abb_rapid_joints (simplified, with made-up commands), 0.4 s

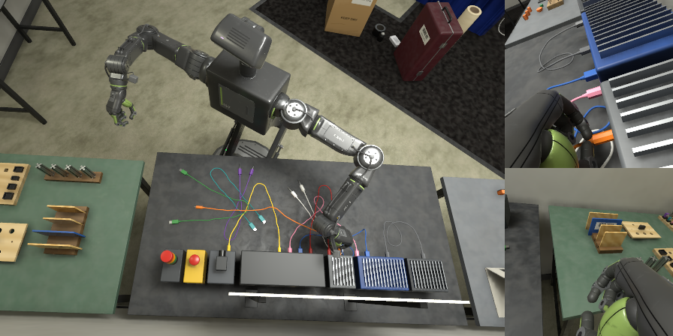R joints -46 74 67 129 91 -69 38, 358 -348 231, 4 38 -92, 100 -7 1, 4, tips 17 33 106, 18 61 108, 6 44 74, -10 40 66, -21 39 59. L joints 74 91 -97 98 52 -87 151, 312 642 43, 24 17 -96, 64 -77 2, 0, tips 14 -37 106, 19 -52 109, 7 -45 63, -10 -43 56, -22 -42 51. Torso joints 408. Base. Camera 677 361 1258, -37 -16 -92, -51 86 6
T_ROB_R: MoveAbsJ [-45.7,74.2,66.6,128.9,91.1,-69.4,37.6], v10, fine, tool0;
T_ROB_R: g_MoveTo 3.9;
T_ROB_R: Set_thumb [17.2,33.3,106.4];
T_ROB_R: Set_index [18.1,60.9,107.9];
T_ROB_R: Set_middle [6.3,43.6,74.1];
T_ROB_R: Set_ring [-9.8,40.1,66.0];
T_ROB_R: Set_little [-21.5,39.2,59.4];
T_ROB_L: MoveAbsJ [73.9,91.0,-96.6,98.0,52.5,-87.4,150.8], v10, fine, tool0;
T_ROB_L: g_MoveTo 0.0;
T_ROB_L: Set_thumb [14.1,-37.5,106.4];
T_ROB_L: Set_index [19.0,-52.0,108.5];
T_ROB_L: Set_middle [6.6,-45.1,63.0];
T_ROB_L: Set_ring [-10.0,-43.4,56.1];
T_ROB_L: Set_little [-22.3,-41.7,50.7];
Set_torso [408.0];
Set_base [0.0,0.0,0.0];

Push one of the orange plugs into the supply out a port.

T_ROB_R: MoveAbsJ [-45.7,74.3,66.6,128.9,91.0,-69.3,37.6], v10, fine, tool0;
T_ROB_R: Set_thumb [17.2,33.2,106.4];
T_ROB_R: Set_index [18.0,61.0,108.0];
T_ROB_R: Set_middle [6.2,43.6,74.0];
T_ROB_R: Set_ring [-9.9,40.3,65.5];
T_ROB_R: Set_little [-21.3,39.2,59.5];
T_ROB_L: MoveAbsJ [73.0,92.3,-97.0,100.3,49.3,-84.4,155.5], v30, fine, tool0;
T_ROB_L: Set_thumb [18.2,-45.0,102.4];
T_ROB_L: Set_index [21.1,-43.7,103.2];
T_ROB_L: Set_ring [-10.1,-43.5,56.0];
T_ROB_L: Set_little [-22.0,-41.7,50.6];
Set_base [0.0,0.2,0.0];
